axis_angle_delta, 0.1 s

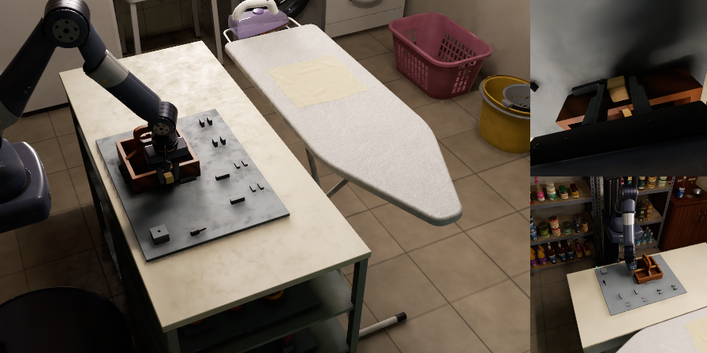R 487 -65 53, 0 17 -99, -100 1 0, 31. Base. Camera 175 -1435 1198, 31 70 -64, 91 -42 -2

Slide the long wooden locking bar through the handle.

position: 0.0 0.0 0.0; rotation: 0.99 -0.15 -0.01 0.2; gripper: 3.8
base: 0.0 0.0 0.0
